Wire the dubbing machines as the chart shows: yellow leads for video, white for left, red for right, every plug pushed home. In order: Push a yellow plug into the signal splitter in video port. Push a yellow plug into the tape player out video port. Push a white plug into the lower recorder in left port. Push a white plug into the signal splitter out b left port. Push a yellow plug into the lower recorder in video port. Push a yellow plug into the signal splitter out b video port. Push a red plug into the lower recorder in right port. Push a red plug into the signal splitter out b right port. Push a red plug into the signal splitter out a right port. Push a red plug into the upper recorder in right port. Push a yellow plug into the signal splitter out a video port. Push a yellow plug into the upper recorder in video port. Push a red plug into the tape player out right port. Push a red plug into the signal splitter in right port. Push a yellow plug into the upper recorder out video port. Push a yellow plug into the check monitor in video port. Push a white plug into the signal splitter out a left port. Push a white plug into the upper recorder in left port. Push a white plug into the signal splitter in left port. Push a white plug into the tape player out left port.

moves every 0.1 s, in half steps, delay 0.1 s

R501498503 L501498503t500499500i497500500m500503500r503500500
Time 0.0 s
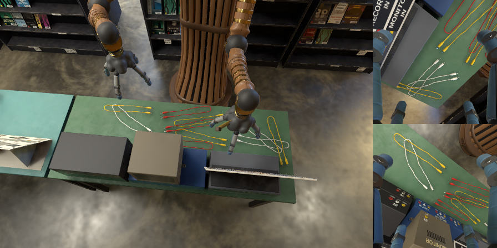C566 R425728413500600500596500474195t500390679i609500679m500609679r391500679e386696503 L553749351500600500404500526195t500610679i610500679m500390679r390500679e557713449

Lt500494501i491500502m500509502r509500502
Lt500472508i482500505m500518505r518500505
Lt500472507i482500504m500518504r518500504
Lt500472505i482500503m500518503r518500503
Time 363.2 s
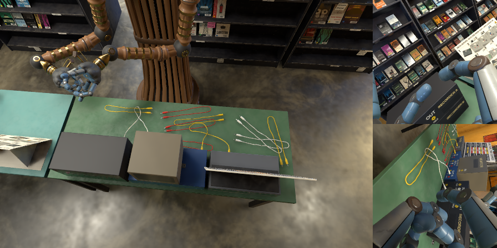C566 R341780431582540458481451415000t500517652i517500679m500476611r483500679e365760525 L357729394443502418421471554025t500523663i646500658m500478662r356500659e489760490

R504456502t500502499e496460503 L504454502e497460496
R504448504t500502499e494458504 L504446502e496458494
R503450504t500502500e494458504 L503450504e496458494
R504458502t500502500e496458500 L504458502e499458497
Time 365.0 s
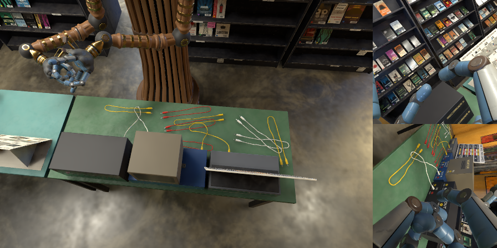C566 R341758431582540458481451415000t500517654i517500679m500476611r483500679e365738525 L357707394443503418421472554025t500523663i646500658m500478662r356500659e489738489

Rt500502498 L521522484502494487500
Rt500504495 L526528479502494483500
L532536476504492479500
Rt500504495 L538544474505492476500
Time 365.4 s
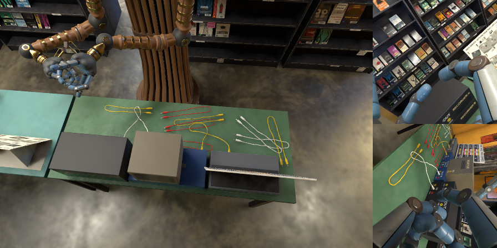C566 R341758431582540458481451415000t500516655i517500679m500476611r483500679e365738525 L361713389447509416416479551025t500523663i646500658m500478662r356500659e489738490

Rt500503496 L542550474504492473500
L547556472506492470500
L552562472510492467500
L555566476512494463500e500496504
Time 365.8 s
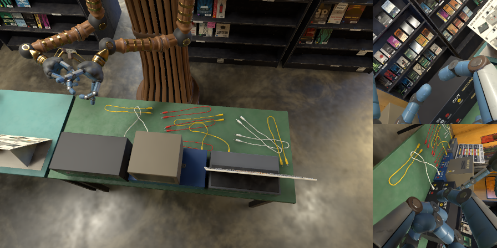C566 R341758431582540458481451415000t500517652i517500679m500476611r483500679e365738525 L370725383455522413411496545025t500523663i646500658m500478662r356500659e490738491

Rt500502499 L560570479513496460500
L564574485514498458500
Rt500502499 L569578487516500459500
Rt500502499 L569580492519504458500
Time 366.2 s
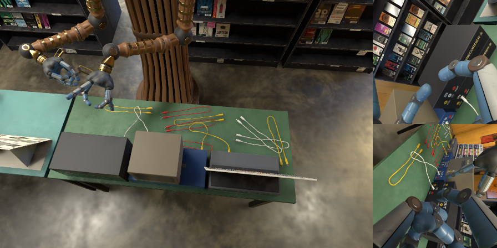C566 R341758431582540458481451415000t500517653i517500679m500476611r483500679e365738525 L384741378467542415412519543025t500523663i646500658m500478662r356500659e492738492

Rt500502500 L570580499521508457500
Rt500502500 L571578506523510458500
Rt500503498 L570578513527512460500
Rt500504495 L569576519529516461500
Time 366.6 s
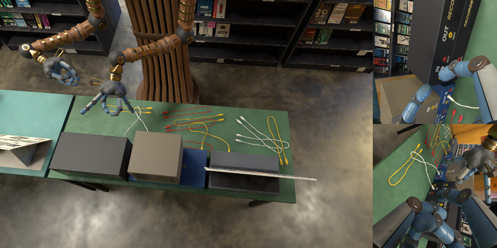C566 R341758431582540458481451415000t500515656i517500679m500476611r483500679e365738525 L399760378480563425424538552025t500523663i646500658m500478662r356500659e494739494

L569572523528518462500
Rt500504495 L566568529530520466500
Rt500503496 L563562534530524470500
L561556539531526473500
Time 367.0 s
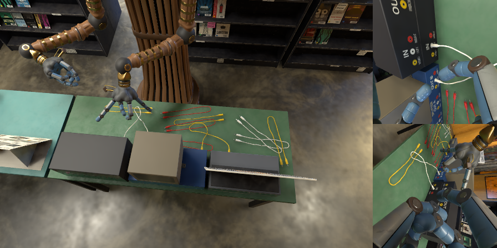C566 R341758431582540458481451415000t500517653i517500679m500476611r483500679e365738525 L414777383491581442445544571025t500523663i646500658m500478662r356500659e495739495

L558552540530526475500
L552546539530526479500
Rt500502498 L548540542529526483500
Rt500502499 L546534543527526487500
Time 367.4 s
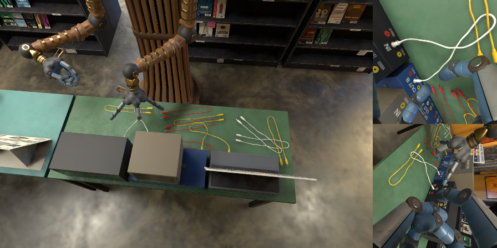C566 R341758431582540458481451415000t500517652i517500679m500476611r483500679e365738525 L427790393497593463470534589025t500523663i646500658m500478662r356500659e497739497

L539530542526526488500
Rt500502500 L537524538525524490500
Rt500502500 L532520534523522494500
Rt500502500 L527516531520520496500
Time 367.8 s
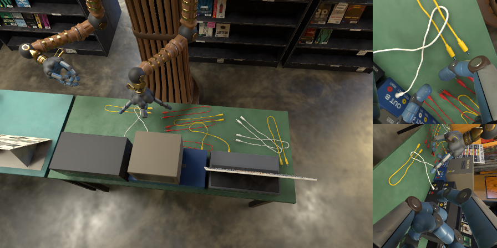C566 R341758431582540458481451415000t500517654i517500679m500475611r483500679e365738525 L436797403500598482491518598025t500523663i646500658m500478662r356500659e498739498

Rt500503498 L524512528517516497500
Rt500504495 L521510524514514498500
L517508520512512499500
Rt500504494 L512504517509508500500
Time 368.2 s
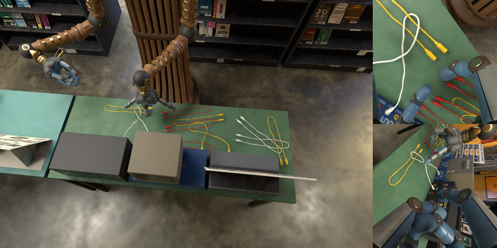C566 R341758431582540458481451415000t500516656i517500679m500476611r483500679e365738525 L441800409500600495505505600025t500523663i646500658m500478662r356500659e499739499

L508502511507506499500
L506500505
hold
Rt500502498
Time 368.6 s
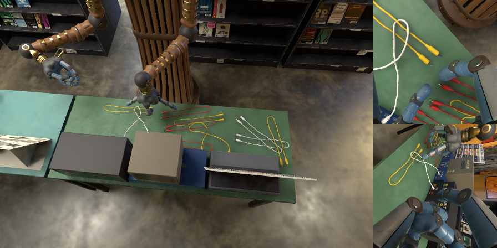C566 R341758431582540458481451415000t500517652i517500679m500476611r483500679e365738525 L442801412500600500510500599025t500523663i646500658m500478662r356500659e499739499

hold
Rt500502499
hold
Rt500502500
Rt500502500 L501500503
Rt500502500
hold
Rt500504495
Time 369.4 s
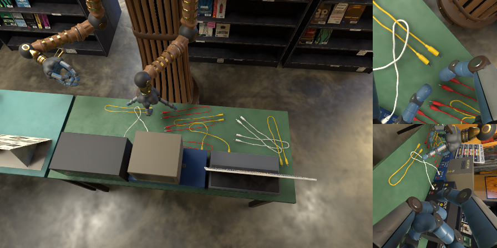C566 R341758431582540458481451415000t500515656i517500679m500476611r483500679e365738525 L442801412501600500510500599025t500523663i646500658m500478662r356500659e499739499

hold
Rt500504494 L502500501
L496508498
L490520497
L485530495
L481538493499500502500
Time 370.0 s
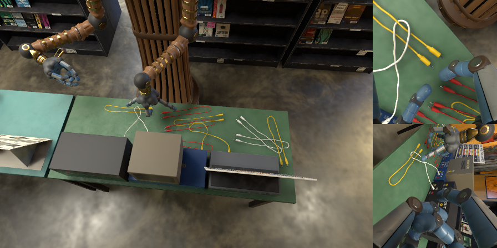C566 R341758431582540458481451415000t500517652i517500679m500476611r483500679e365738525 L441804411501600500510500599025t500523663i646500658m500478662r356500659e498739498

Rt500502498 L481540493
Rt500502499 L482538496
L488532496
Rt500502500 L497526501
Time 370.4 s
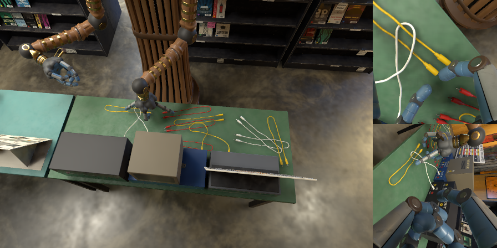C566 R341758431582540458481451415000t500517653i517500679m500476611r483500679e365738525 L436813409500600500510500599025t500523663i646500658m500478662r356500659e497739494

L501518498
Rt500502500 L502508492
Rt500502498 L501504485
Rt500504495 L501506485
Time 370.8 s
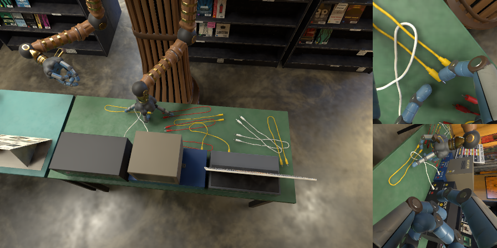C566 R341758431582540458481451415000t500515656i517500679m500476611r483500679e365738525 L436817408500600500510500599025t500523663i646500658m500478662r356500659e496739492

L500506487
Rt500504495 L501508489
Rt500503496 L501510494
L501512498
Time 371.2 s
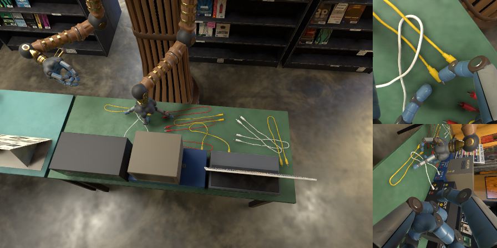C566 R341758431582540458481451415000t500517653i517500679m500476611r483500679e365738525 L435818405500600501510499599025t500522662i646500658m500478662r356500659e496738489

hold
Lt500502502
Rt500502499
hold
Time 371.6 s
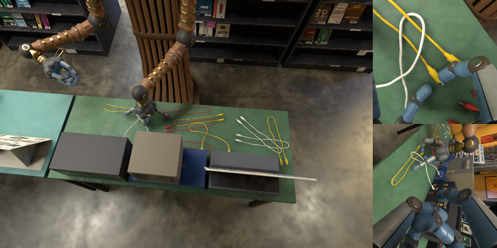C566 R341758431582540458481451415000t500517652i517500679m500476611r483500679e365738525 L435818404500600502510498599024t500521662i646500658m500478662r356500659e495738487

Rt500502499 Lt500501502m500501500
Rt500502499 Lt500494501m500507500
Rt500502500 Lt500498501m500502500
Rt500502500 Lt500499499i499500501m500504497r500500499
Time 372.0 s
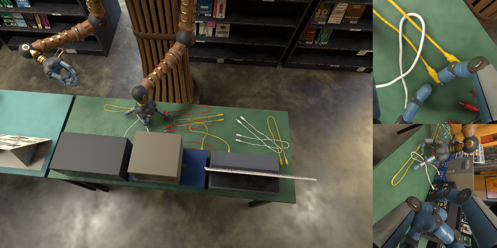C566 R341758431582540458481451415000t500517654i517500679m500475611r483500679e365738525 L435818404500600502510498599020t500519662i646500658m500479663r356500659e495738487

Rt500503498 Lt500497498i495500504m500509495r503500503
Rt500504495 Lt500495497i491500507m500512493r507500506
Li492500506r508500506
Rt500504495 Lt500496498i492500506m500506497r509500507
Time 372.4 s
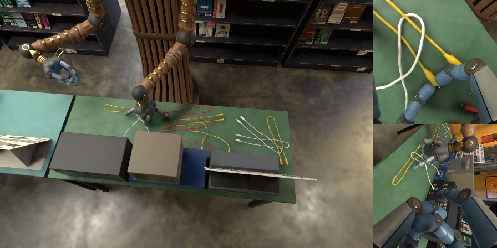C566 R341758431582540458481451415000t500516655i517500679m500476611r483500679e365738525 L435819404500600501510499599007t500514659i641500662m500487659r359500662e495738488

Rt500503496 Li492500506r509500507
Lt500496498m501506497
Lt500495498i492500506r509500506
Lm502507496
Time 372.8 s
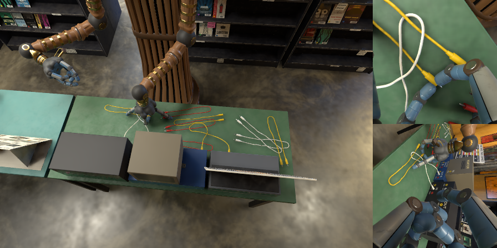C566 R341758431582540458481451415000t500517652i517500679m500476611r483500679e365738525 L435819404500600500510500599006t500513660i638500664m499488660r362500665e496738489

Rt500502498 Lt500495497r508500506
Rt500502499 Lt500494496i492500506m502508494
Lt500495497m501509494
Rt500502500
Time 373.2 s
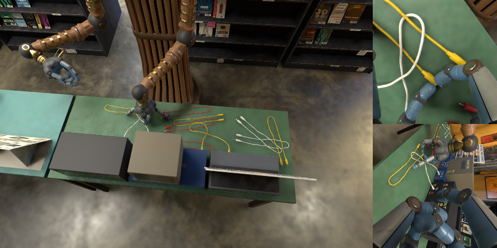C566 R341758431582540458481451415000t500517653i517500679m500476611r483500679e365738525 L435819404500600500510500599005t500513661i637500665m499488660r363500665e496738489

hold
Rt500502500
Rt500502498 L503500504
Rt500504495 L503492504
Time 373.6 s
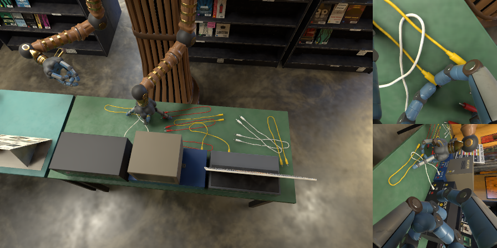C566 R341758431582540458481451415000t500515656i517500679m500476611r483500679e365738525 L435818404500600500510500599005t500513661i637500665m499488661r364500666e496738489

L501486503
Rt500504495 L501484503
L502480505t500494496i497500502r502500501
L503480504
